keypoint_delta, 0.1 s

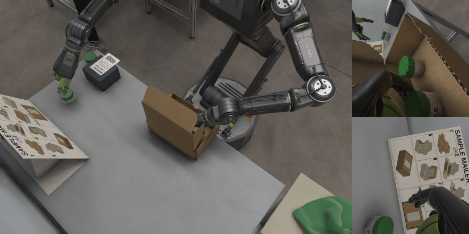R -458 886 727, -46 88 7, -13 1 -99, 91, tips 15 -6 124, 24 100 126, 6 99 126, -10 40 66, -22 39 59. L 24 970 510, -26 88 -39, 85 1 -53, 45, tips 15 -13 124, 25 -75 126, 6 -71 124, -10 -43 56, -22 -42 51. Base. Camera 1801, -2 85 53, 100 2 0

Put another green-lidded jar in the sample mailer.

R496512500500500496502500505t500504501i500499500m500499500r500500500l500500500 L500501500487499508512499492t503479497i498516497m500504499r499500500l501501500 B500500500
